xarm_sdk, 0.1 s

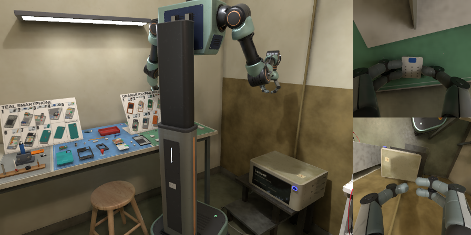R 490 -322 265, 0 0 -100, 20 98 0, 13, tips 0 -15 130, 12 14 130, -12 15 131. L 373 547 -1, 0 0 -100, -81 59 0, 34, tips 0 26 129, 12 -26 130, -12 -26 130. Base. Camera -983 -628 511, 78 56 -27, 58 -82 -3
right.set_servo_cartesian([490.0, -322.1, 265.3, 180.0, 0.0, 168.4])
right.set_gripper_position(86)
right.move_thumb(0.0, -15.4, 129.9)
right.move_index(11.5, 14.3, 130.4)
right.move_middle(-11.5, 14.7, 130.5)
left.set_servo_cartesian([373.0, 546.9, -0.8, 180.0, 0.0, -126.2])
left.set_gripper_position(232)
left.move_thumb(0.0, 25.9, 129.4)
left.move_index(11.5, -25.7, 130.2)
left.move_middle(-11.5, -25.6, 130.2)
base.move(0.0, 0.0, 0.0)

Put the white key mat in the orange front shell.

right.set_servo_cartesian([490.0, -321.4, 265.5, 180.0, 0.0, 168.4])
right.set_gripper_position(87)
right.move_thumb(0.0, -15.3, 129.9)
right.move_index(11.5, 14.6, 130.5)
right.move_middle(-11.5, 15.1, 130.5)
left.set_servo_cartesian([371.8, 547.1, -2.6, 179.8, -0.1, -126.2])
left.set_gripper_position(125)
left.move_thumb(0.0, 23.8, 128.3)
left.move_index(11.5, -22.5, 129.8)
left.move_middle(-11.5, -21.9, 129.3)
base.move(-0.1, -0.1, 0.0)
